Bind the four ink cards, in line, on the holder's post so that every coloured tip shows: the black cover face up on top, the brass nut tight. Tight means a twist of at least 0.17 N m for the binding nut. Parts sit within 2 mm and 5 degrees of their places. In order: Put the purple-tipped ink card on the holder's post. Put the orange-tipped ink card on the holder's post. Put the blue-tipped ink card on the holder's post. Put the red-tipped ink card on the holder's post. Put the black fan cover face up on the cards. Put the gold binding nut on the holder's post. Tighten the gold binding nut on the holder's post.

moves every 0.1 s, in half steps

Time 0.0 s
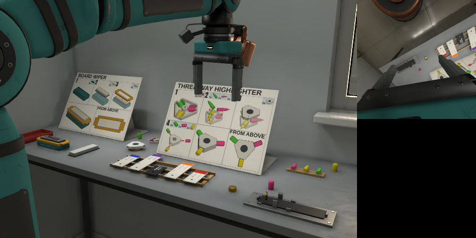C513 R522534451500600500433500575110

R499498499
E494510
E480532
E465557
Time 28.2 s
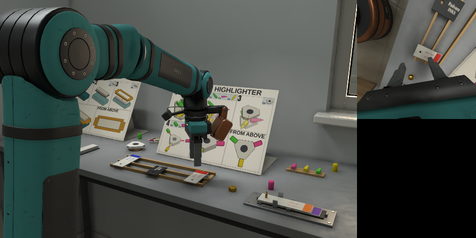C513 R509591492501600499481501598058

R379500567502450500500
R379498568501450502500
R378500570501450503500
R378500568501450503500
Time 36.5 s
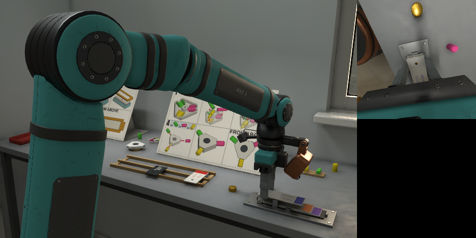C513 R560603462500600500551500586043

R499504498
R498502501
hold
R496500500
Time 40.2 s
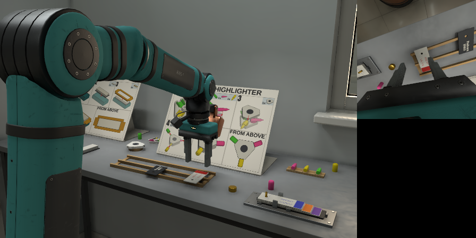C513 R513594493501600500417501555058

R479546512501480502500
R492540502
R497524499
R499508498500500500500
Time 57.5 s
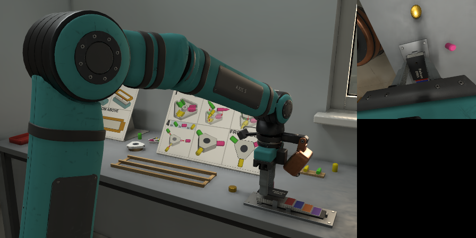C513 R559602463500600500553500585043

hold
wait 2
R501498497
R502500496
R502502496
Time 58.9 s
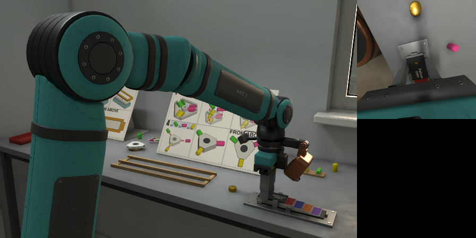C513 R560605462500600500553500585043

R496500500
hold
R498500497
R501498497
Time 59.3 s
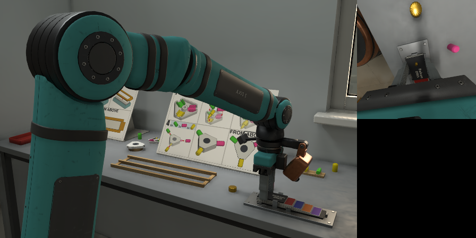C513 R559605462500600500553500585043

hold
R500498500
hold
hold
hold
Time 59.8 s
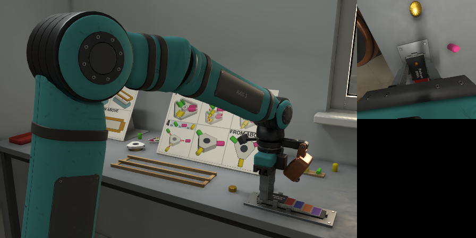C513 R560605462500600500553500585043

R499498498500500500515
hold
hold
hold
R499490498
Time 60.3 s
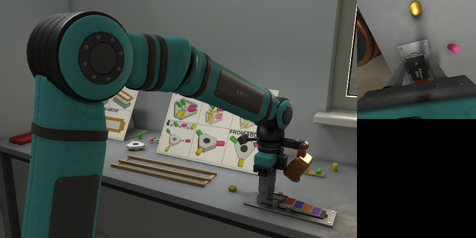C513 R560605462500600500553500585058

R499474498
R495452503500494500500
R488430507500482500503
R476430522500460500494
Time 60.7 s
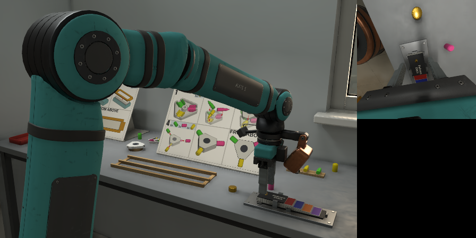C513 R559598463500600500549500587060

R461452533500436500500
R451480545500418500495
R447494549500408500500
R444498551500408500496
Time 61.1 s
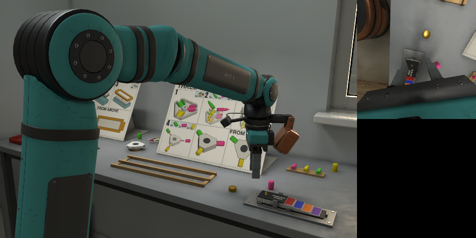C513 R551592471500600499503501600047

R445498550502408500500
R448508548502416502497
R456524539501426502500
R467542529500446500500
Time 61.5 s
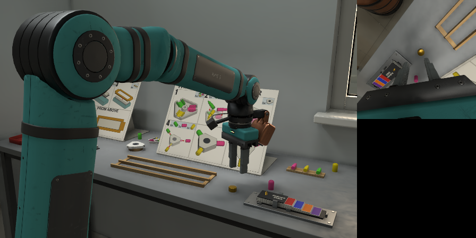C513 R541594480500600500450500586040

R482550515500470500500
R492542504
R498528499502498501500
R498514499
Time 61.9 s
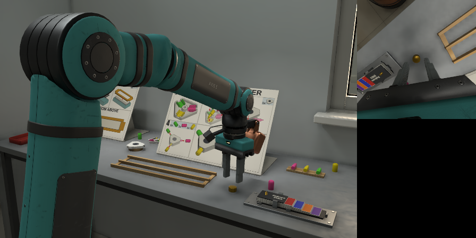C513 R539602482500600499438501579040

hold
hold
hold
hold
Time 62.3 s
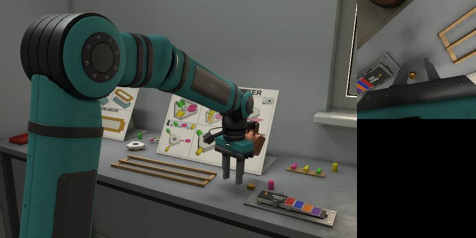C513 R539603482500600500438500579040

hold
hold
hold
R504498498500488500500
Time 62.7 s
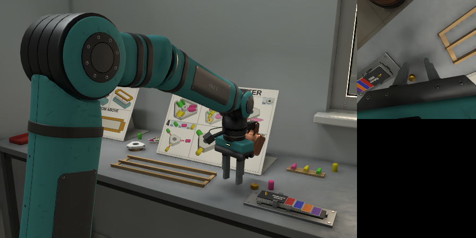C513 R539603482500600500438500578040

R508498499500476500500
R517498501500456500500
R524498503500440500500
R531498506500424500500
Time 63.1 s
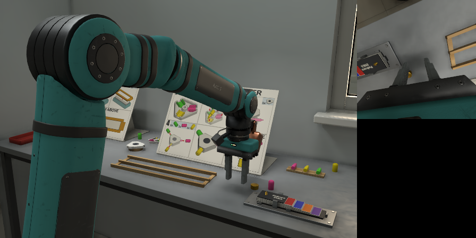C513 R543603483500600499417500556040

R535496506500416500500
R536496507502410499500
R535498507502410499500
R535498508500412500500
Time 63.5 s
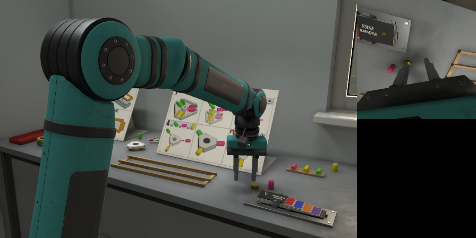C513 R549603485500600500400500501040

R533498507500420500500
R528498504500432500500
R522498502500446500500
R515496500500462500500
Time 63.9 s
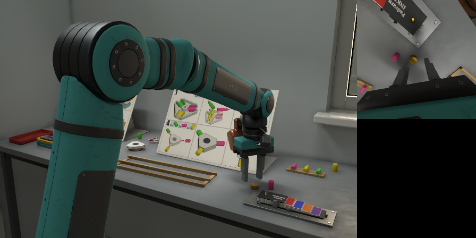C513 R555603486500600500408500460040

R509496499500476500500
R503496499500488500500
hold
hold
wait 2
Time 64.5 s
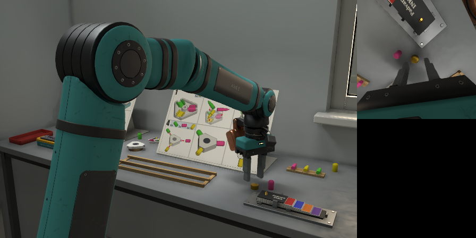C513 R555603486500600500412500453040

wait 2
R503508499
R506518501
R506528501
R504528500
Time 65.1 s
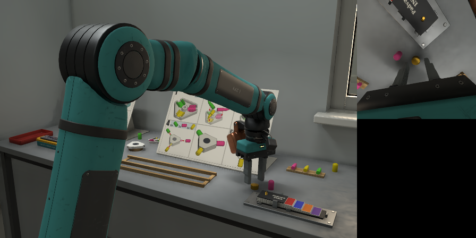C513 R556605486500600500412500453040

R503522499
R501516498
hold
hold
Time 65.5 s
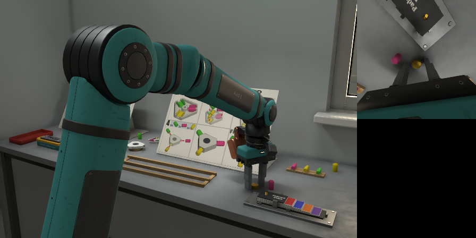C513 R557610486500600500412500453040

hold
R499498497500500500476
hold
hold
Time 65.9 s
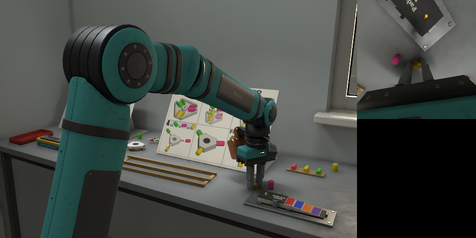C513 R557610486500600500412500453023

R500498500
hold
hold
hold
R498484499
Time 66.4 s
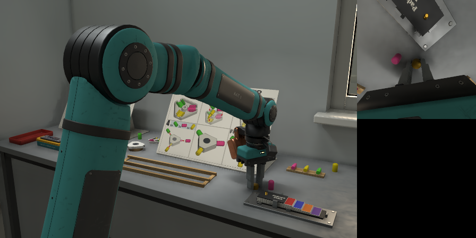C513 R557610486500600500412500453023

R499466497
R498438495500498500500
R498422487500492500500
R499420459500472500500
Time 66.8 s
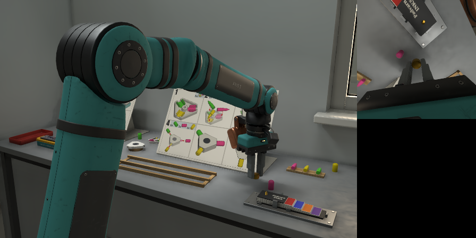C513 R557599485500600500413500450023

R500432427500450500500
R501460404500438500500
R499488406500438500500
R501516426500452500500
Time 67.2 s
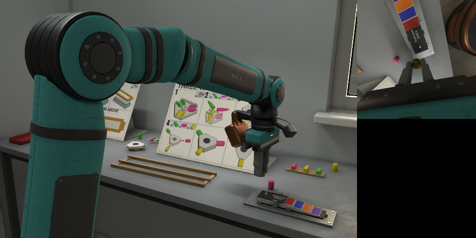C513 R557593469500600500438500421023

R501528452500468500500
R499528476500484500500
R498520489
R498508497
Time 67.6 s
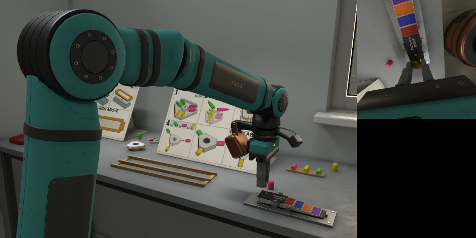C513 R557598464500600501447500415023

hold
hold
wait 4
R501498497
R504500495
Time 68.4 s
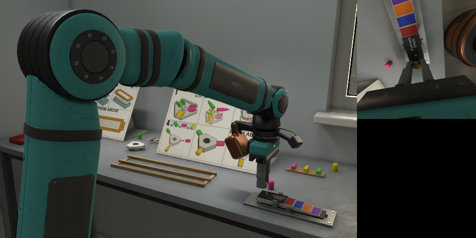C513 R557598464500600500447500415023

R507502493
R509504492
R507504493
R506506494
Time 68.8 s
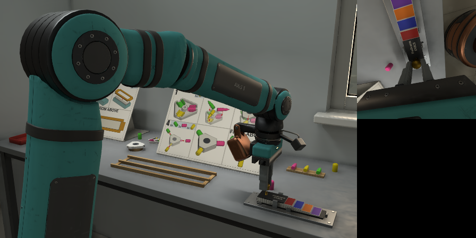C513 R559599463500600501447500415023

R504506495499498498500
R502508496
R501508497
R499508498
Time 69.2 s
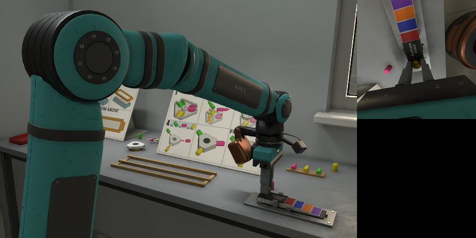C513 R559601463500600500447500415023

R500506500
R500504500
hold
R499500498
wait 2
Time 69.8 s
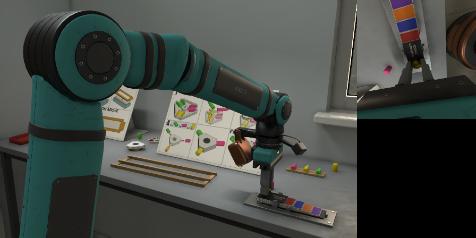C513 R559602463500600500447500415023

R499500498500544500490
R499500498500588500500
R499500498500616500500
R499500499500620500500
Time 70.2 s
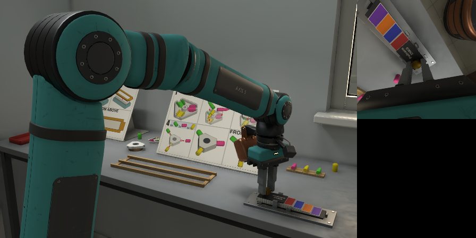C513 R559602463500600500411500454023

R498500499502622501500
R499500497502622501500
R498500498500622500500
R500500498500620500500
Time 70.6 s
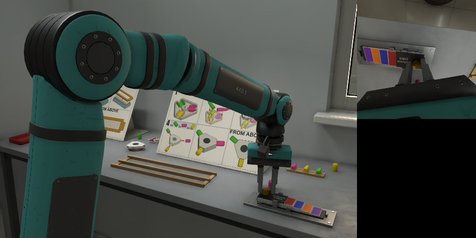C513 R559602463500600500405500530023

R500500498500620500500
R499500498500622500500
R499500498500622500500
R499500499500622500500
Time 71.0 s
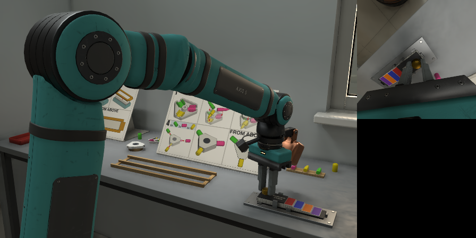C513 R560602463500600500453500589023

R498500499500622500500
R498500499500622500500
R498500500500620500500
R498500498500620500500
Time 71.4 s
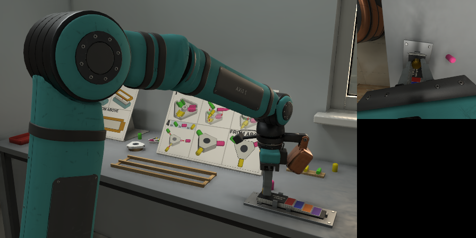C513 R560602462500600500529500596023

R498500498500622500500
R499500498500622500500
R499500498500622500500
R499500499500620500500
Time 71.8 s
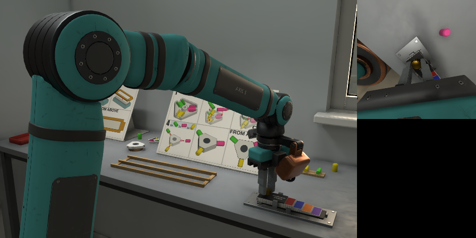C513 R559602462500600500583500555023

R498500499500622500500
R498500499500622500500
R498500500500622500500
R498500500500614500500
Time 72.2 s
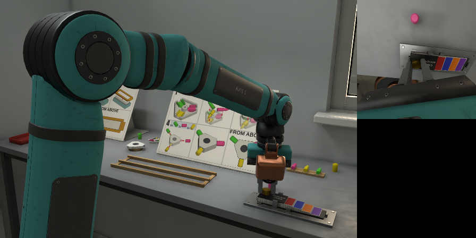C513 R559602462500600500596500471023

R498500498500578500500
hold
hold
hold
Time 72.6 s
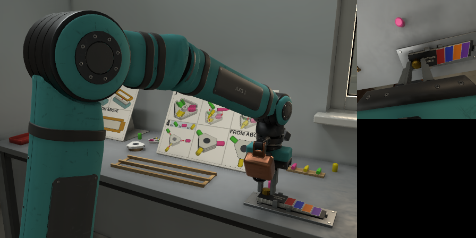C513 R559603462500600500586500449023

R499500498500454500514
R499500498500408500510
R499500498500378500500
R498498499500372500500
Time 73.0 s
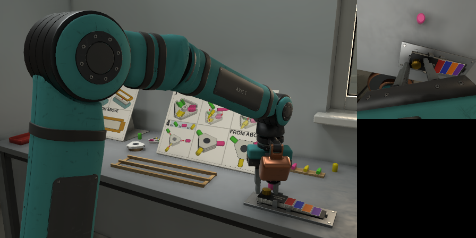C513 R559603462500600500600500493037

R498496500500372500500
R498496500500372500500
R498498499500372500500
R498498499501370498500
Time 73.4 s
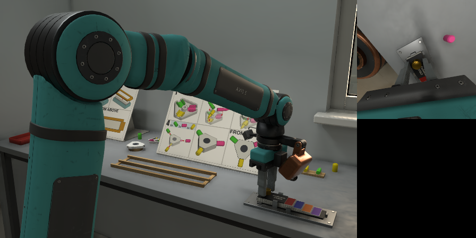C513 R559603462500600500564501576033

R499498499501372499500
R499496498500372500500
R499498498500372500500
R500498498500372500500
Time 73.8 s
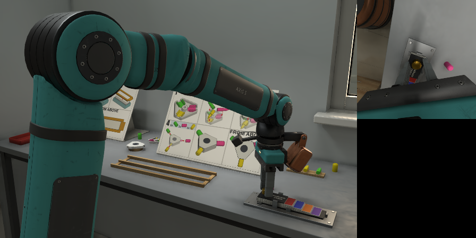C513 R559603463500600500497500600033

R500498498502372500500
R498496500500372500500
R498498499500372500500
R498498499500372500500
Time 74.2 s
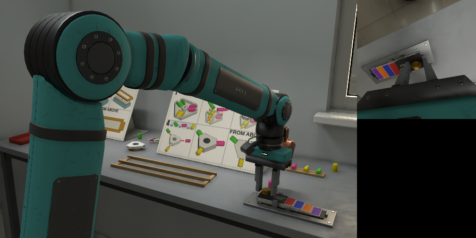C513 R559603463500600499417500556033

R500498497500372500500
R499498498500372500500
R499498498500372500500
R500498500500372502500
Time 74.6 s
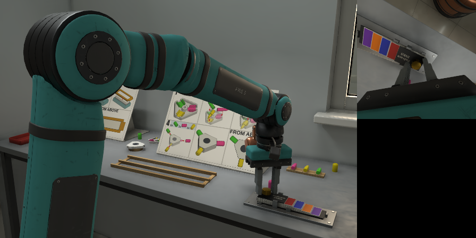C513 R559603462501600500403500476033

R500496500500372502500
R498496499500372500500
R498496499500370500500
R499498499500370500500
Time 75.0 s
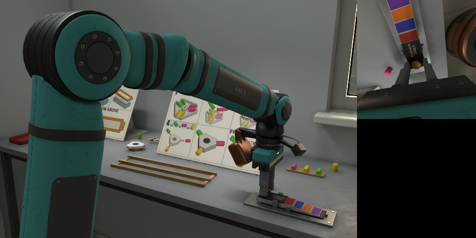C513 R559603463501600500453500412033

R500498500500372500500
R499498498500380500500
R498498498500418500500
R498498498500470500480
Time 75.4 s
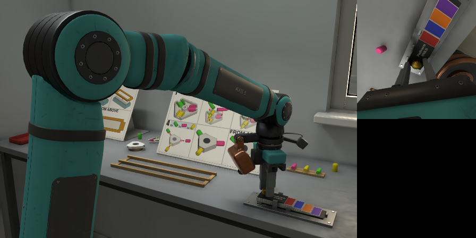C513 R559603463500600500518500402033

R498498500500538500500
R500498500500590500500
R500498500500620500500
R500498498500628500500
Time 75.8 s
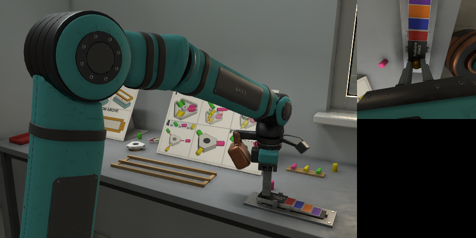C513 R559603463500600500462500407022

R499498498500630500500
R499498498500630500500
R499498498500628500500
R498498499503628500500
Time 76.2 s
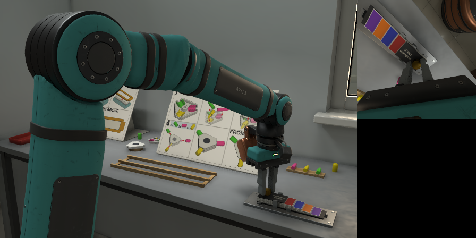C513 R559603463500600499406500466022

R498498499503628499500
R499498498502628500500
R498498498500628500500
R498498498500628500500
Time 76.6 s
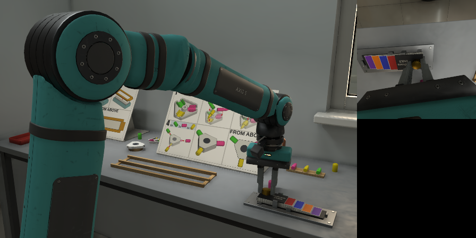C513 R559603463500600500412500547022

R497498499500628500500
R499498498500628500500
R499498499500628500500
R498498499500628500500
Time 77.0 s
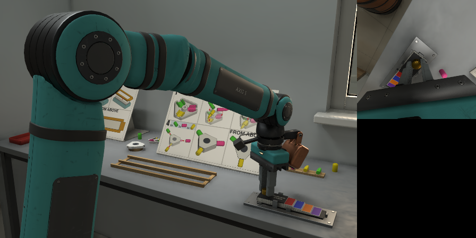C513 R559603463500600500476500597022

R498498499500630500500
R498498500500630500500
R500498498500628500500
R499498498500628500500
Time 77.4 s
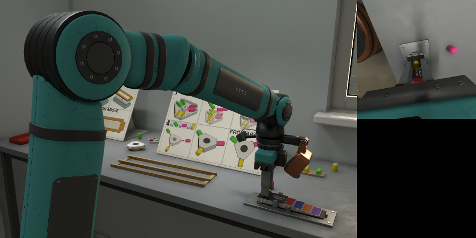C513 R559603462500600500556500583022

R499498498500628500500
R499498498500628500500
R498498499500628500500
R498498499500628500500
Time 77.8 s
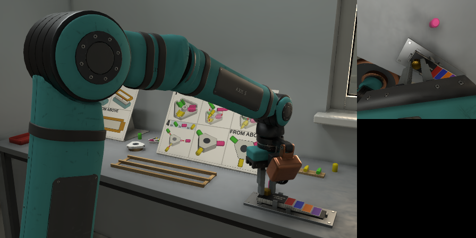C513 R559603462500600500599500514022

R498498500500628500500
R498498500500622500500
R498498498500582500500
R499498498500538500500
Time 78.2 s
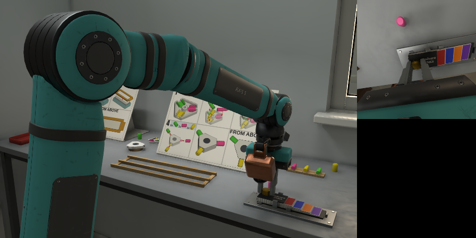C513 R559603463500600500586500450022

hold
hold
hold
R499498498500454500515
